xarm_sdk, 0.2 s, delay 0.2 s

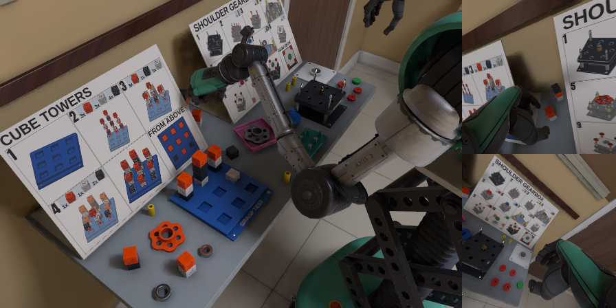R 431 -172 1034, 9 2 -100, 97 22 10, 40, tips 15 19 124, 21 74 125, 4 74 125, -12 75 122, -27 77 109. L 558 318 914, 23 -14 -96, -70 -72 -6, 25, tips 15 -19 124, 15 -74 125, 6 -44 74, -10 -40 66, -21 -39 60. Camera -134 738 1519, 57 -41 -71, -58 -82 1
right.set_servo_cartesian([431.2, -171.8, 1033.8, 174.5, 0.3, 102.9])
right.set_gripper_position(353)
right.move_thumb(14.9, 19.4, 124.0)
right.move_index(21.0, 74.3, 125.3)
right.move_middle(4.0, 74.3, 125.1)
right.move_ring(-12.4, 75.4, 121.7)
right.move_little(-27.3, 76.9, 109.1)
left.set_servo_cartesian([557.6, 318.5, 914.4, -176.6, -15.2, -45.2])
left.set_gripper_position(223)
left.move_thumb(14.7, -18.8, 124.5)
left.move_index(15.0, -74.4, 125.0)
left.move_middle(6.3, -43.6, 74.1)
left.move_ring(-9.8, -40.0, 66.1)
left.move_little(-21.1, -38.7, 60.0)

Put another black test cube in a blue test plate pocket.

right.set_servo_cartesian([431.0, -171.8, 1033.9, 174.5, 0.3, 102.9])
right.set_gripper_position(357)
right.move_thumb(15.3, 18.9, 123.8)
right.move_index(21.0, 74.5, 125.3)
right.move_middle(4.1, 74.5, 125.2)
right.move_ring(-12.4, 75.2, 121.7)
right.move_little(-27.2, 76.7, 109.1)
left.set_servo_cartesian([569.5, 317.8, 902.6, -176.2, -15.3, -47.2])
left.set_gripper_position(224)
left.move_index(14.9, -74.2, 125.0)
left.move_middle(6.3, -43.2, 73.7)
left.move_ring(-9.9, -40.1, 65.6)
left.move_little(-20.8, -38.6, 60.1)
